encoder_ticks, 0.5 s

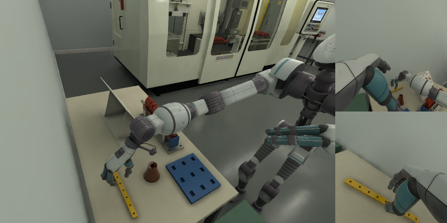R joints 98 15 -41 33 37 -59 10, 1081 -265 73, 0 0 -100, 100 -3 0, 40, tips 21 28 153, 33 88 155, 9 88 155. L joints 80 40 -19 114 78 -67 42, 710 102 455, 7 -76 -65, -89 25 -38, 119, tips 21 14 152, 30 -130 154, 6 -130 154. Torso joints 446. Base. Camera 1212 187 769, -50 -64 -58, -82 56 9
3166,2218,1583,2419,2469,1373,2162,40,21,28,153,33,88,155,9,88,155,2964,2502,1836,3350,2936,1281,2530,119,21,14,152,30,-130,154,6,-130,154,446,0,0,2048

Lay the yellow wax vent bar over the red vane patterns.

3143,2206,1591,2385,2470,1423,2141,35,21,31,153,33,84,155,9,85,155,2963,2503,1836,3350,2937,1281,2530,119,21,13,152,30,-130,154,6,-130,154,446,0,0,2048
